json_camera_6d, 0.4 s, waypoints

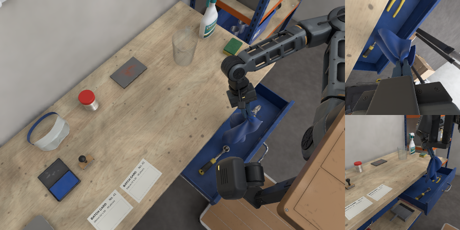R 291 -8 959, 38 66 64, 92 -32 -22, 7. Camera 1179, 1 -40 -91
{"arm": {"position": [0.291, -0.008, 0.959], "rotation": [-0.059, -0.675, 0.735, 0.922, -0.320, -0.220], "gripper": 0.007}}

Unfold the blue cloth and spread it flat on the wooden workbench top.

{"arm": {"position": [0.217, -0.037, 0.992], "rotation": [-0.107, -0.773, 0.625, 0.962, -0.240, -0.133], "gripper": 0.005}}
